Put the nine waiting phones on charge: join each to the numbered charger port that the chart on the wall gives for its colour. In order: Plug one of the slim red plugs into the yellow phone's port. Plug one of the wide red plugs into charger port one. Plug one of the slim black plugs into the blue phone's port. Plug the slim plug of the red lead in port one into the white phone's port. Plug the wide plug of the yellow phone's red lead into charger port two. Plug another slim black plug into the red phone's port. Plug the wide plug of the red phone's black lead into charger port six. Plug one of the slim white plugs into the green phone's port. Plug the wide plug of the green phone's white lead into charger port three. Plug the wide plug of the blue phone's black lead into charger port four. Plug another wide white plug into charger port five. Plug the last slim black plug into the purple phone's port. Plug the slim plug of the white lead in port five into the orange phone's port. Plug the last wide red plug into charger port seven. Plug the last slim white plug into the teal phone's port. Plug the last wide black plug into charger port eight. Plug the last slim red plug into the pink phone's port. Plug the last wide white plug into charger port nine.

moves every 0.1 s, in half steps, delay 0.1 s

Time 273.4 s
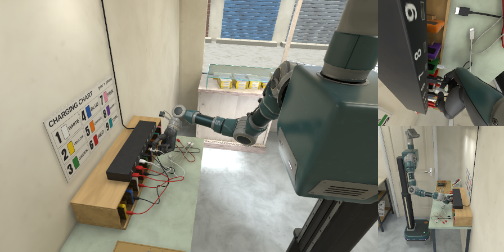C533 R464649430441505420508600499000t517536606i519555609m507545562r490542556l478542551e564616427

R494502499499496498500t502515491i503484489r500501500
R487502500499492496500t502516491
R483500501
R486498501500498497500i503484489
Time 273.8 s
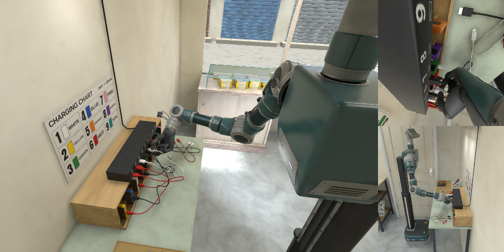C533 R462649430443505418510599499000t518536606i519555609m507545562r490543556l478542551e561615428

R492498499
R493498498
R492498499
R492498499
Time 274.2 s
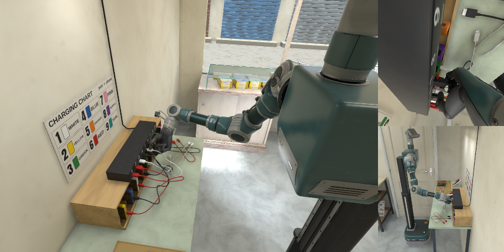C533 R460650430444506417511599499000t517537606i519555609m507545562r490543556l478542551e558614428

R492498499
hold
hold
hold
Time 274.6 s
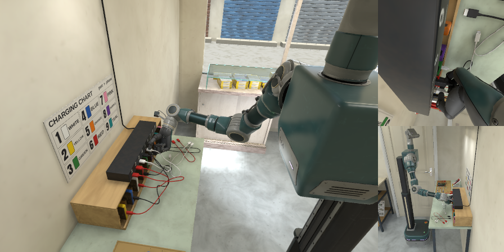C533 R459649430444506418511599499000t516537606i519555609m507545562r490543556l478542551e556614428

hold
R496498501t504519488i504481486
R493498501t505520487i505480485
R491498502
R488496502
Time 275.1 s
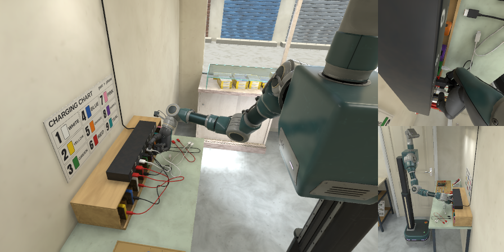C533 R459649430444506417511599499000t515537606i519555609m507545562r490543556l478542551e556614428

hold
hold
hold
hold
R488498502
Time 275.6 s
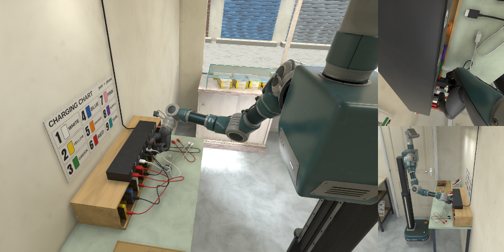C533 R459649430444506417511599499000t514537606i518555609m507545562r490543556l478542551e555614428

R486498501
R481498502
R480498501
R480498501
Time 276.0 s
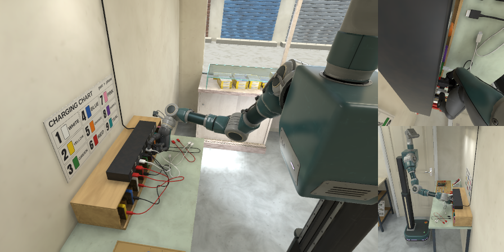C533 R458649431444506417511599499000t513537606i518555609m507545562r490543556l478542551e554613428

R480498501
hold
hold
hold
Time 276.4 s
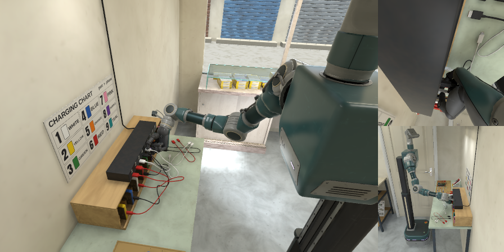C533 R456649431444506418511599499000t513537606i518555609m507545562r490543556l478542551e553613429

R494498499t507518489i504482486m500499501
R499498498t506509495i502491492m500499505r500500503l501499503
R503498500t505498501i500503497m499499508r500497505l501498507
R507498502t504494501i499508499m499499510r500498505l500498505
R513498507t504494501i499508500
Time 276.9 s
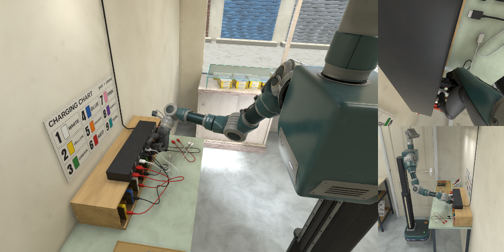C533 R456649431444506418511599499000t515537606i519556608m507544567r490542559l479540554e553613429

R521498511t502495500i499507500r500500502l500500502
R534496511t500498500r500500502
R543496509t499500500i500501500r500500502
R555492505i500499501r500500502l500500501
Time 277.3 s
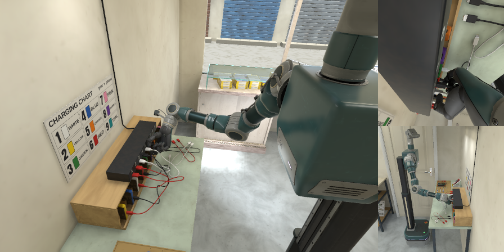C533 R460649433444506417511599499009t518530606i518564607m506543574r490541563l478539558e557613430

R563488499i500498501r500500502
R568484492506498501500i500498500r500500502
R566482486513496500500
R557484485531494501500
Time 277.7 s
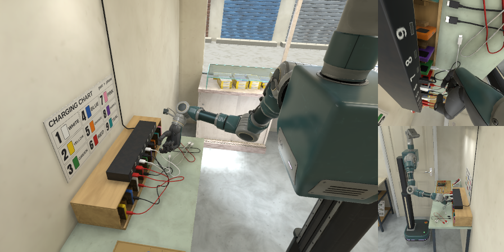C533 R472647434444507418511599501007t517531606i518563608m506543574r490541565l478539559e569615430

R547488486548494500500
R540490486558494500500
R534492485561494500500
R529494485562494502500
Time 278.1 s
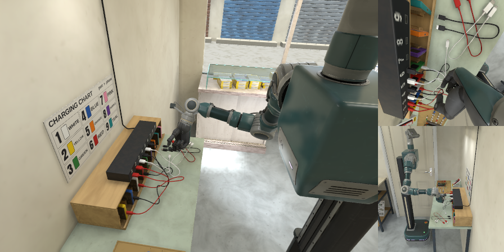C533 R482646432447531421511595530007t517531606i518563608m506543574r490541566l478539559e583613431

R526496485562496502500
R525498483562496502500
R522498483562496502500
R521502481561496500500
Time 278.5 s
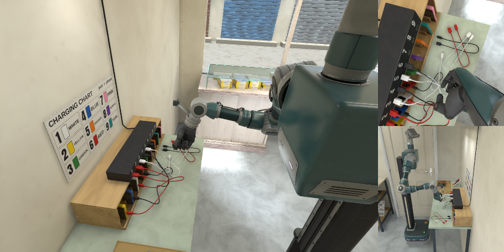C533 R488646430449562440509573568007t517531606i518563608m506543574r490541566l478539559e593609432

R519504482560496501500
R518506484558496502500
R515506483557496504500
R513506484552498502500e503508488
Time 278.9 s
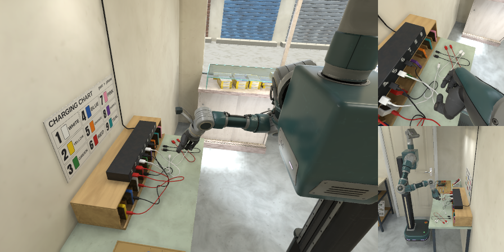C533 R492648428450581469505538592007t517531606i518563608m506543574r490541566l478539559e596609431

R510508487545498502500
R504508489537498501500
R503510490528498503500
R501506492517500502500
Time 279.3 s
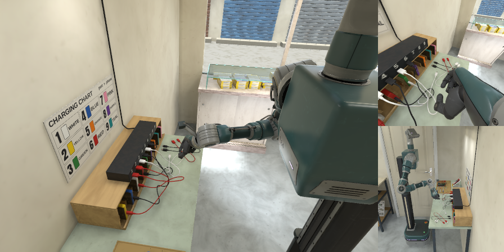C533 R494649426449586495503507600007t517531606i518563608m506543574r490541566l478539559e596612428

hold
hold
hold
hold
R502498499
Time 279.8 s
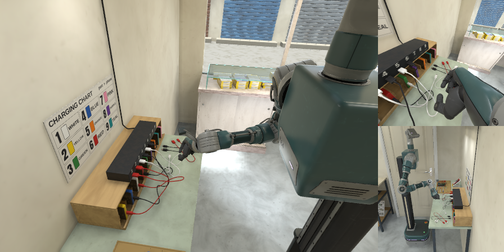C533 R494650426448586502503500600007t517531606i518563608m506543574r490541566l478539559e596613426

R501500502
hold
hold
hold
B500498500
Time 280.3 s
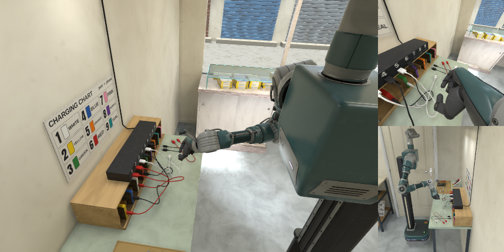C533 R494650426448586502503500600007t517531606i518563608m506543574r490541566l478539559e596613426

B500492500
B500483500
B500473500
B500465500
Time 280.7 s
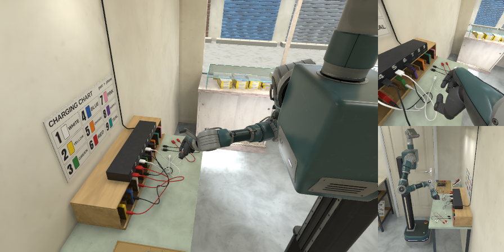C533 R494650430448586502503500600007t517531606i518563608m506543574r490541566l478539559e597613429

B500458500
B500454500
B500451500
B500450500
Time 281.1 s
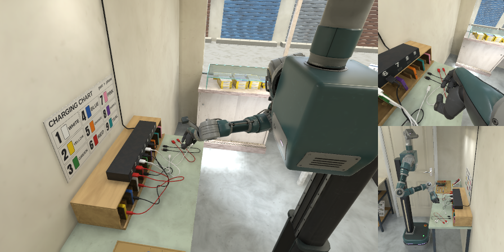C533 R496650448448586502503500600007t517531606i518563608m506543574r490541566l478539559e599613445

R501498494 B500451501
B500455501
B500460500
B500466500
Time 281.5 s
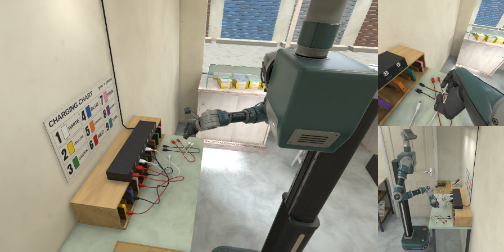C533 R499650467448586502503500600007t517531606i518563608m506543574r490541566l478539559e601613465

B500473500
B500482500
B500491500
hold
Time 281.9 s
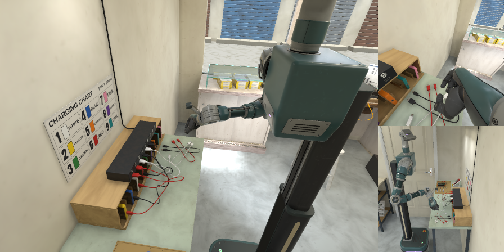C533 R500650477448586502503500600007t517531606i518563608m506543574r490541566l478539559e602613476

hold
hold
hold
hold
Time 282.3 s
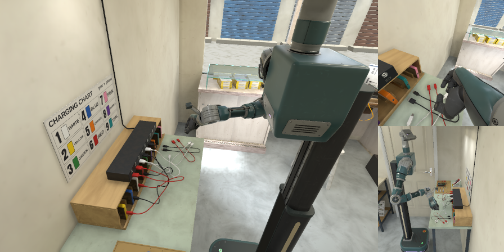C533 R500650476448586502503500600007t517531606i518563608m506543574r490541566l478539559e602613477

hold
hold
hold
R484512500500502500500t500498500i500502500
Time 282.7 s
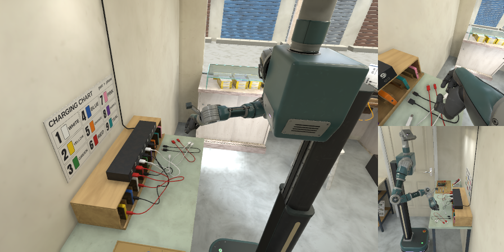C533 R500650477448586502503500600007t517531606i518563608m506543574r490541566l478539559e602613477

R466526502500506500500
R450546504500508500500
R442558505501510502500
R438568505501512502500e438532467
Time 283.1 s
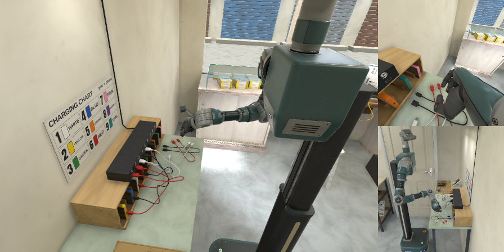C533 R492657478449586504507500600010t517529606i518565608m506543574r490541566l478539559e597617473

R440572504501514502500e436528467
R447566504501512502500
R460558504500508503500
R473546501
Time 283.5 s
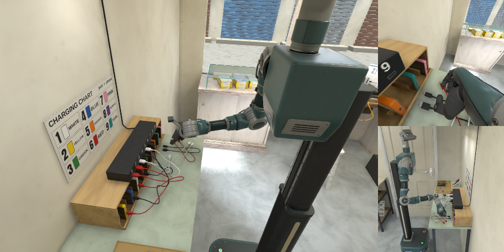C533 R480671479448585509516500599010t517529606i518565608m506543574r490541566l478539559e584623466

R483534501500502500500
R492518499
hold
hold
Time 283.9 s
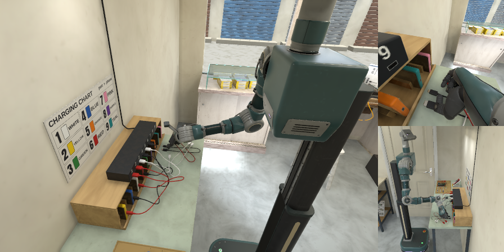C533 R477677480448585509517500599010t517529606i518565608m506543574r490541566l478539559e579625463

hold
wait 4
R488510501494504502500t500502499i500498499l501500500
R477522503487506503500t501504498i501496498m500500499r500500499l501500499
R474522503484506502500t500501500i500499500m501500500r500499500l501500500
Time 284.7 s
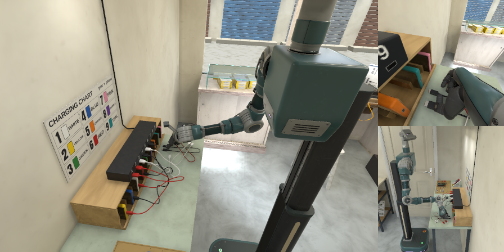C533 R476679480448585508518503598009t517530606i518564607m506543574r490541566l479539559e578625462

R483516501488502501500t500503499i500497499m500500499r500500499l500500499
R494508499494502502500t500499501i499501501m500500501r500500501l500500501
R502504499498506501500
R504500502500516500500i500501501e485502491
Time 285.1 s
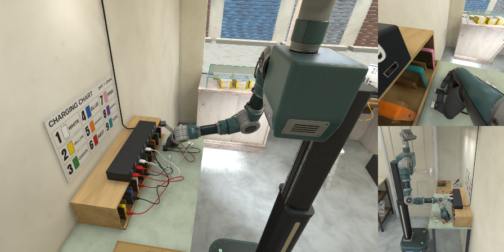C533 R472682480447585503521510597006t518532606i518563607m506543574r490540566l479539559e574625461

R502500506500526500500
R501500512503534500500
R503498513504536499500l500499500
R503500513508534497500
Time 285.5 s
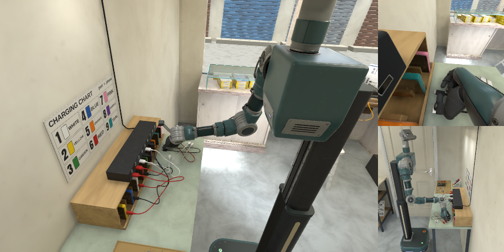C533 R473682483449585513539509592007t518531606i518563608m506543574r490540566l479539560e570626457

R503502510511528494500
R502504506511518494500
R503506500509508495500
R502504496506502498500
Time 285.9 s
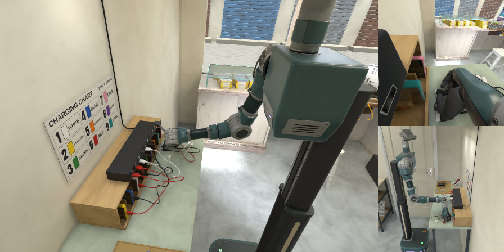C533 R473683485455585527554502584007t518531606i518563608m506543574r490540566l479539560e563627452

hold
hold
Rl500501500
Rr499500499
R503506495
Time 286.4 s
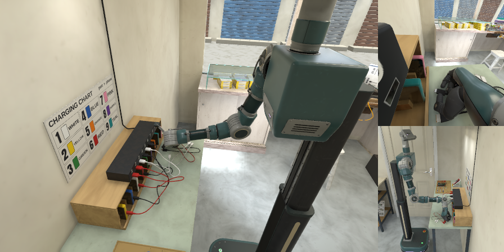C533 R473683485456585529554500584007t518531606i518563608m506543574r490540566l479539560e562627451

R505510493501498502500
R507512492i499500500l500500501
hold
R505510493r501500500
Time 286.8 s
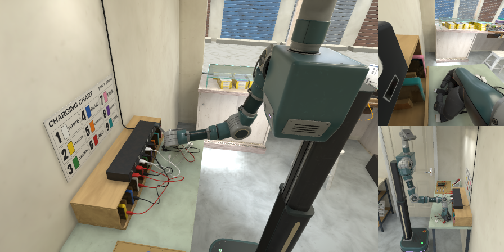C533 R473683485456585529553499585007t518531606i518563608m506543574r490540566l479539559e562627451

Rt499499501
hold
Rt499502501i500498501
Rt499504500i500496500
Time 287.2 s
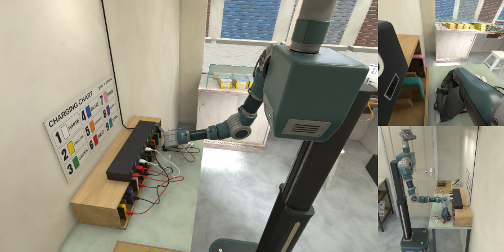C533 R473683485456585529553499585007t518531606i518563607m506543574r490540566l479539560e562627451

Ri500495500
Rt499503500i501495500
Rt499498500i500500501
Rt499501499i500498499m500500499l500500499
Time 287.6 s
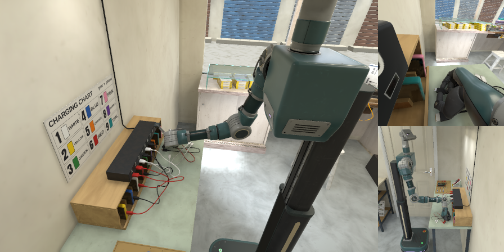C533 R473683485456585529553499585002t518534606i518559608m506543574r491540566l479539560e562627451

Rt500504498i501495498m500500497r500500497l500500497
Rt500507497i501493497
Rt500507497m500500497r500500497
Ri501493497m500500497r499500497l500500498
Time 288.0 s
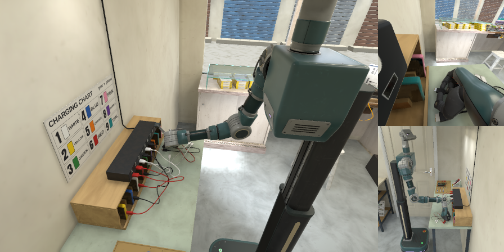C533 R473683485456585529553499585001t519534606i519558607m506543571r491540563l479540558e562627451

Rm500500497l500500498
Rt500507497m500500497r500500497l500500498
Rm500500497r500500497l500501498
hold
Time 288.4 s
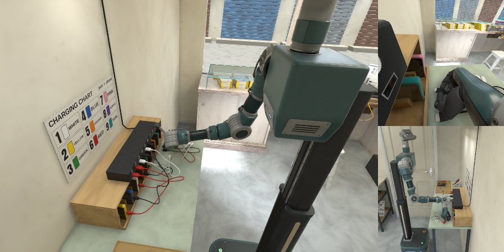C533 R473683485456585529553499585001t519535606i519558607m506543568r490540560l479540555e562627451

Rm500500497r500501497l500501498
R503502495
R503494495m500501498l500501498
R503486498
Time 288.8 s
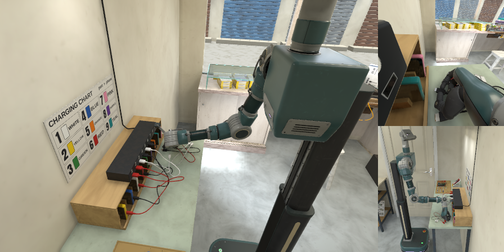C533 R474683485456585529553499585001t518535606i519558607m506543564r490541557l479541553e562627451

R503478498m500501499r499501499l500501498
R503474498t500504498i501496498m500501499e504498512
R503476498t500503499r500502500l500499500
R502484499m500500501
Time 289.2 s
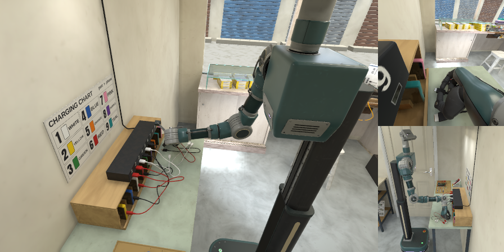C533 R474679484455585529553499585002t518535606i519558608m506545563r490542556l478542551e563627452

Rl501499501
Rm500499502r500500501
hold
hold
R514486489497498502500
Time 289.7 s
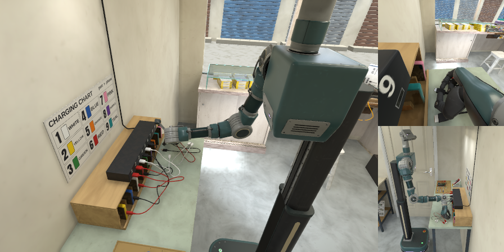C533 R474678484455585529553500585002t518534606i519558608m506544565r490543557l479541552e564627453

R524474479488496504500
R527468473475494510500
R521472471461492515500
R515478470451492518500
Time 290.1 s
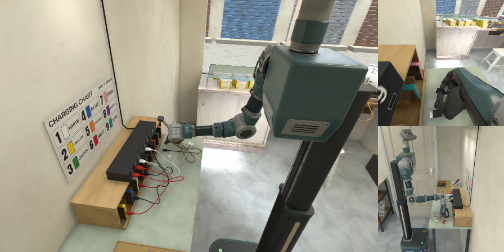C533 R477674481452585520551509586002t518534606i519558608m506544565r490543558l479541552e570627454

R511482469446492519500e541498511
R505484468445492518500e536496513
R505484468442490517500t500504498
R502488468441490516500t500505498i500495498m500501499r499500499
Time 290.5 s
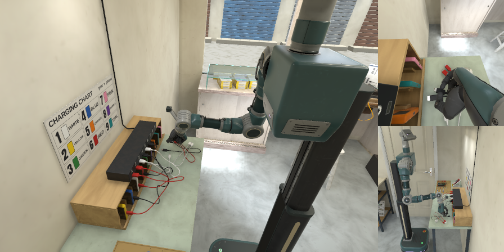C533 R479670474441580487543545578002t518534606i519558608m506544565r490543558l479541552e579627455

R500490467443490515500t500506497
R497492464443492515500t501507497i501493497m500501498l500501499
R494494464441492513500t501506498i501494497r500501499
R493496462441492513500t501507497i501493496
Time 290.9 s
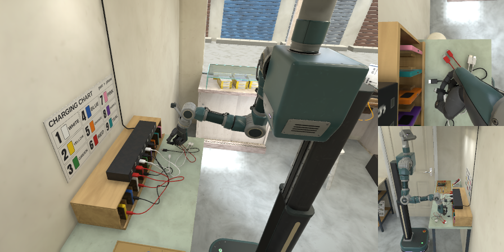C533 R478667466435561454532577556002t518535606i518558608m506545564r490542557l479541552e582627455

R490500462441490513500
R485504458442490510500r500500499
R478506456445490508500t500506497i501494497
R470508452459492507500t500505498
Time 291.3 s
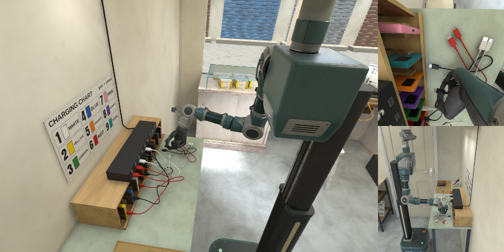C533 R476666458435531431523595521002t518535606i518558608m506545563r490543556l478542551e579628453

R466512450474494505500t500504499i501496498
R467516458488496501500m500499501r500500501l500499501
R468516469m500499502
R480510485r500499502
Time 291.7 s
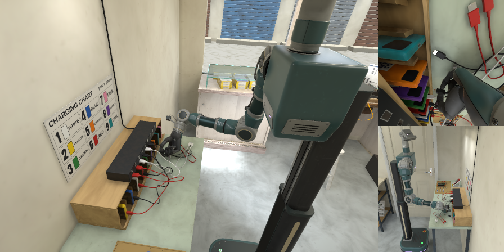C533 R469668448437513423519598501002t517535606i518558608m506545563r490543556l478542551e571628450

R495504494500500500500
hold
R503498498
hold
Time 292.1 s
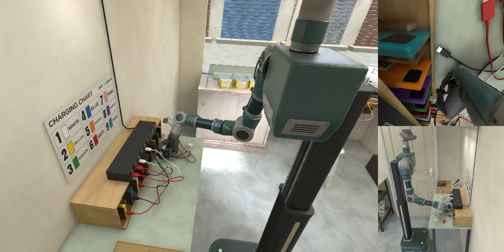C533 R466670447438513423519598501002t517535607i519558608m506544565r490542558l478541552e568628449

hold
R493504498t501504498l501500501
R486506498t501505498i501495498r500500499l501500500
R484504500m500500499r500501499
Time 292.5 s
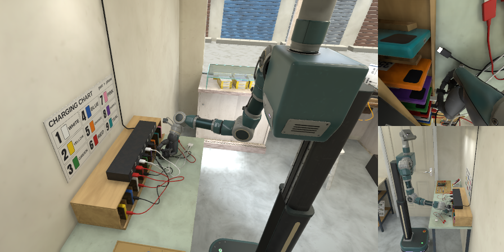C533 R465670447438513423519598501002t517535606i519558608m506544565r490542558l478541552e568628449

R487502500i501495497l500501499
R490500500r500501499
R492500499m500501499
R494500499
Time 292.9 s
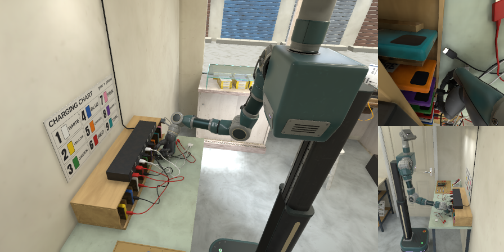C533 R463671447438513423519598501001t517535607i519558608m506544564r490543557l478542551e564628450

R496498501t501506497i501494497
R496498501t501507497r500500499
R493498501t501508496i501492496
Rt501509496i501491495
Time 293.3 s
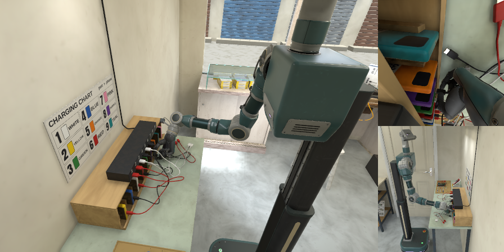C533 R462671447438513423519598501002t517535606i519558608m506545563r490543556l478542551e563627450

Rt502510495i502490494
Ri502489494
hold
Rt503510495
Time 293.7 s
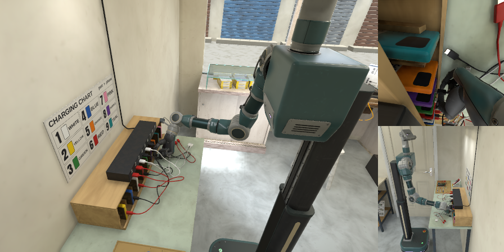C533 R462671447438513423519598501002t516535606i518558609m506545563r490543556l478542551e563627450

hold
R502498496
R509498495t503509496i502490495
R513498494i502491495
